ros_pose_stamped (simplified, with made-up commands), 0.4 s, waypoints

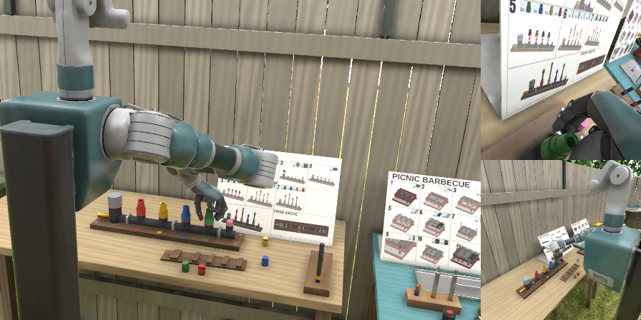R 528 -174 86, 0 0 -100, 46 -89 0, 36, tips 15 21 124, 24 72 125, 6 73 125, -10 41 66, -21 39 60. Base. Camera -869 -568 745, 93 20 -30, 22 -97 5
pose: {position: {x: 0.5281, y: -0.1738, z: 0.0855}, orientation: {x: -0.972, y: -0.236, z: -0.001, w: 0.000}}
gripper: {position: 0.0365}
thumb: {thumb_x: 0.0149, thumb_y: 0.0209, thumb_z: 0.1243}
index: {index_x: 0.0236, index_y: 0.0723, index_z: 0.1254}
middle: {middle_x: 0.0058, middle_y: 0.0725, middle_z: 0.1251}
ring: {ring_x: -0.0102, ring_y: 0.0407, ring_z: 0.0663}
little: {little_x: -0.0210, little_y: 0.0393, little_z: 0.0597}
base: {forward: 0.0000, left: 0.0000, turn_left: 0.000}

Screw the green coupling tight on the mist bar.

pose: {position: {x: 0.5257, y: -0.1755, z: 0.0850}, orientation: {x: -0.906, y: -0.423, z: 0.000, w: 0.002}}
gripper: {position: 0.0366}
thumb: {thumb_x: 0.0149, thumb_y: 0.0203, thumb_z: 0.1243}
index: {index_x: 0.0237, index_y: 0.0729, index_z: 0.1257}
middle: {middle_x: 0.0058, middle_y: 0.0731, middle_z: 0.1256}
ring: {ring_x: -0.0102, ring_y: 0.0407, ring_z: 0.0664}
little: {little_x: -0.0208, little_y: 0.0393, little_z: 0.0597}
